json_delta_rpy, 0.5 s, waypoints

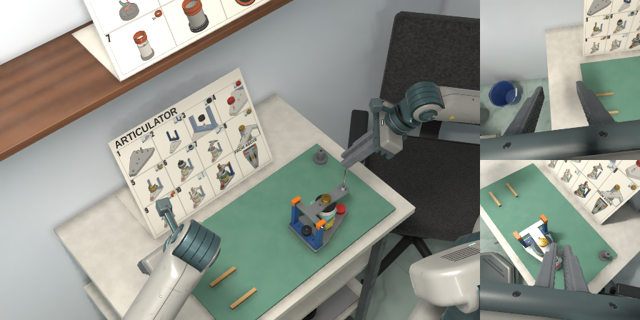R 467 -407 242, 49 28 -83, 50 -87 1, 13. L 615 117 343, 55 -12 -83, -22 -98 0, 60. Camera 38 586 1522, 39 -51 -77, -81 -59 -2

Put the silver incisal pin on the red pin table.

{"right": {"position": {"x": -0.2, "y": -0.1, "z": -69.9}, "rotation": {"roll": 0.1, "pitch": -0.1, "yaw": 0.0}, "grip": 0.00}, "left": {"position": {"x": 0.2, "y": -0.1, "z": -0.1}, "rotation": {"roll": -0.1, "pitch": 0.0, "yaw": 0.0}}}
